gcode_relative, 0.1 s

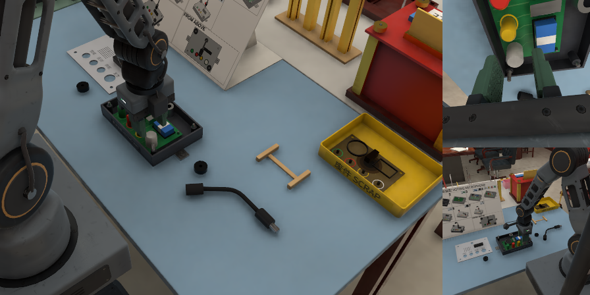R 370 119 71, 0 0 -100, 100 1 0, 38. Base. Camera 10 -482 787, 45 48 -75, 76 -65 4

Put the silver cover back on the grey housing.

G91 G1 X6.4 Y18.0 Z4.5 A0.0 B0.0 C-0.2 S32.2
